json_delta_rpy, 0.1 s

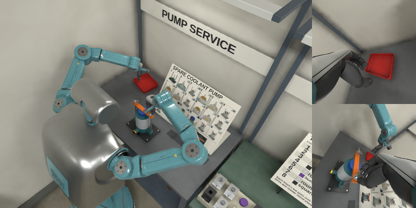R 423 -69 237, 0 0 -100, 42 91 -1, 9, tips 15 34 124, 24 58 125, 7 58 125. L 622 243 154, 0 0 -100, -76 -65 0, 38, tips 15 -20 124, 23 -74 125, 6 -73 125. Base. Camera -157 -635 1240, 48 44 -76, 70 -71 3

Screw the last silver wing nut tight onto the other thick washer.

{"right": {"position": {"x": 0.0, "y": 1.1, "z": -1.0}, "grip": 0.00}}
